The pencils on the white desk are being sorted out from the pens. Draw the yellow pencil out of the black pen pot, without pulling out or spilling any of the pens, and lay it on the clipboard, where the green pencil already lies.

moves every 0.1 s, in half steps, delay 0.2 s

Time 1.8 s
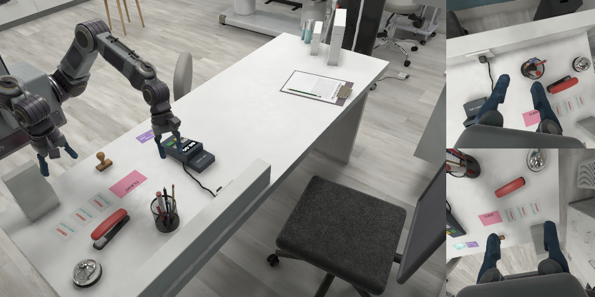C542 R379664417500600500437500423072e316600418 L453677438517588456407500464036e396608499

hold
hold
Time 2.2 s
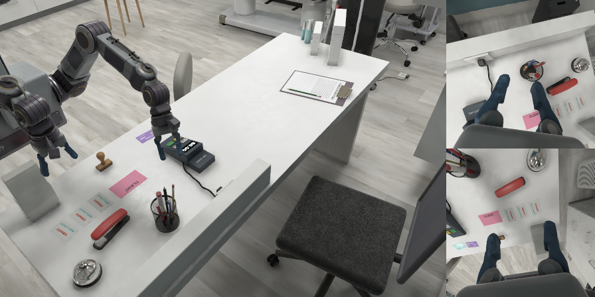C542 R379664417500600500437500423072e316600418 L453677438517588455406500465036e396608498

L491550495480498499500
L487566490472498498500
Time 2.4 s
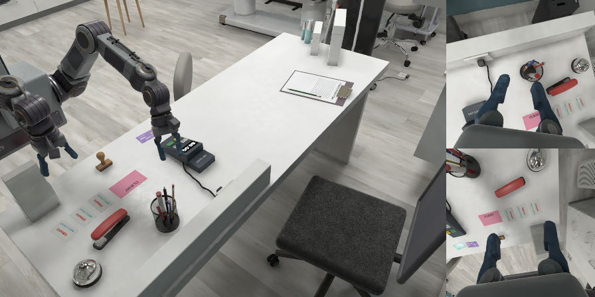C542 R379664417500600500437500423072e316600418 L452679437517586453406500465036e396608499

L488570486464498499500
L488564482462498497500
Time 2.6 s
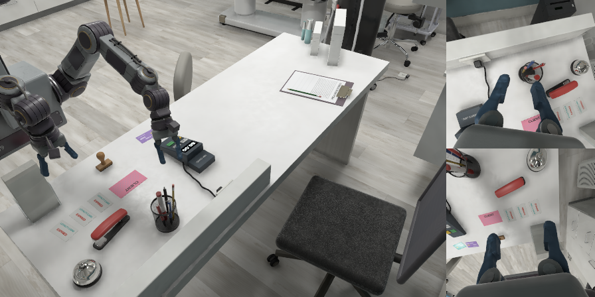C542 R379664417500600500437500423072e316600418 L451684437518583447407498464036e398610500

L495552481464496497500
L496542481466496497500
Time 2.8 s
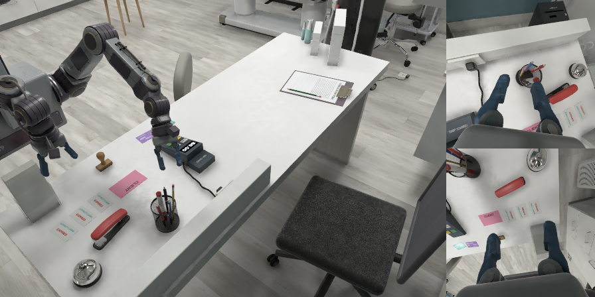C542 R379664417500600500437500423072e316600418 L450691435519575437407494464036e402613502

L501532480470498498500
L501524480472498498500
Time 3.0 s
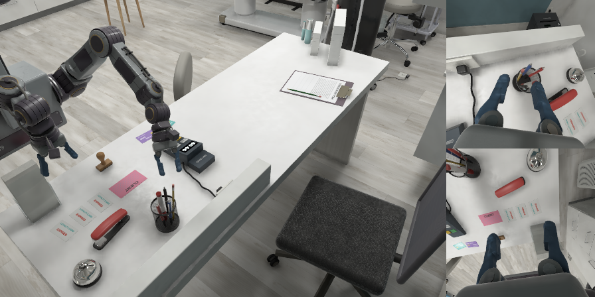C542 R379664417500600500437500423072e316600418 L450693434520571432407492464036e405616503

L503520480476498499500
L505518480478498499500
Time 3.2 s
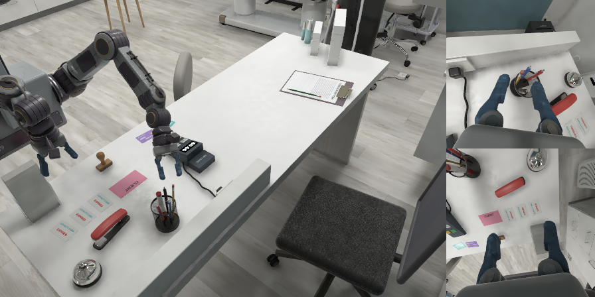C542 R379664417500600500437500423072e316600418 L450695432520565427407489464036e407619504

L505518478484498500500
L505518476
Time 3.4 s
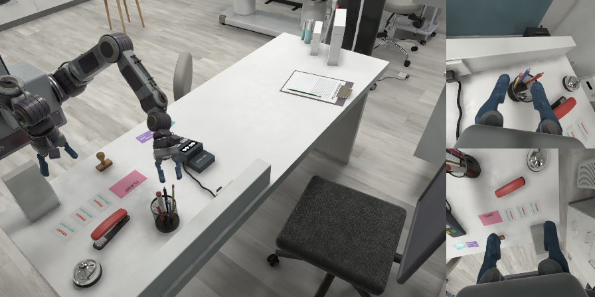C542 R379664417500600500437500423072e316600418 L450697430521561423407487464036e409622504

L505518476494500499500
L505516478
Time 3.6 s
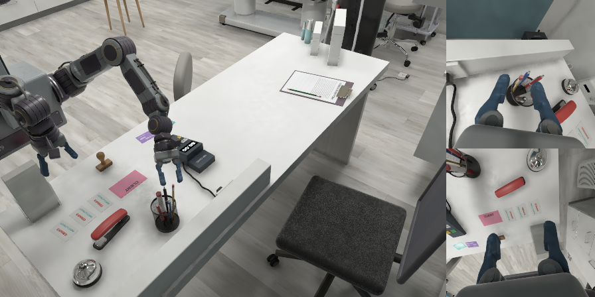C542 R379664417500600500437500423072e316600418 L451698428521558421408486465036e411624504

L504512484
hold
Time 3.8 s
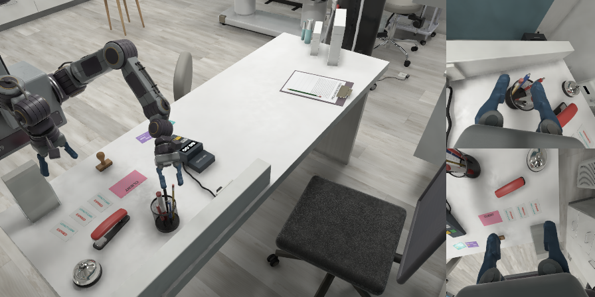C542 R379664417500600500437500423072e316600418 L451700426521557420407486465036e411626502

hold
L500500500
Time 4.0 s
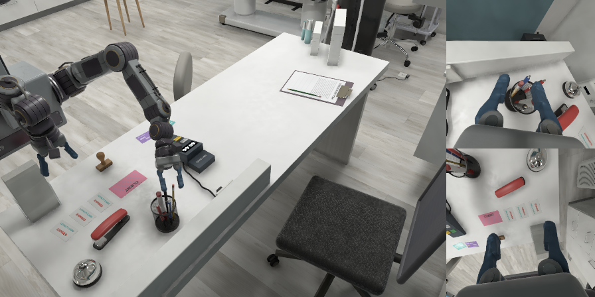C542 R379664417500600500437500423072e316600418 L452701426521556420407486465036e412627501

hold
hold
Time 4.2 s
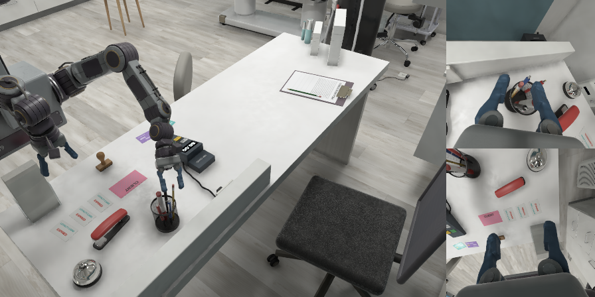C542 R379664417500600500437500423072e316600418 L452701425521556420407486465036e412627501

L501500506
L501500510
L501500510500500498500
hold
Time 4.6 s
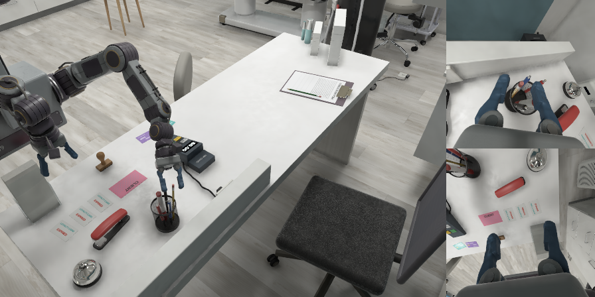C542 R379664417500600500437500423072e316600418 L452701426521556420407486465036e412627502

hold
hold
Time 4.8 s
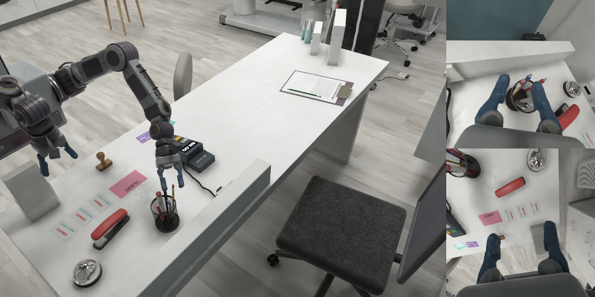C542 R379664417500600500437500423072e316600418 L452701427522556420407486465036e412627502

L500500500500500500464
hold
hold
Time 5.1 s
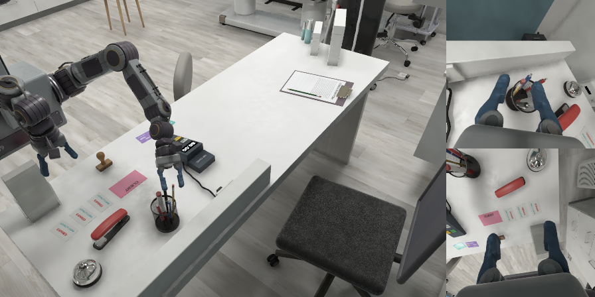C542 R379664417500600500437500423072e316600418 L452701427522556420407487465036e412627502

hold
hold
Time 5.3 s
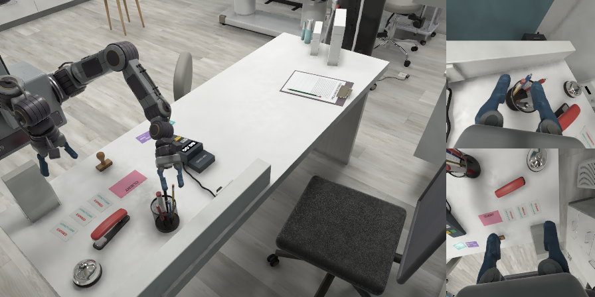C542 R379664417500600500437500423072e316600418 L452701427522556420407487465027e412627502

hold
hold
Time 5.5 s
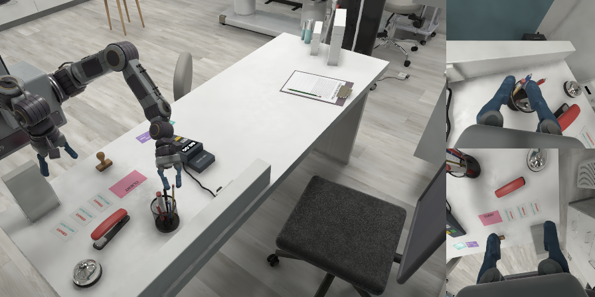C542 R379664417500600500437500423072e316600418 L452701427522556420407487465009e412627502

hold
hold
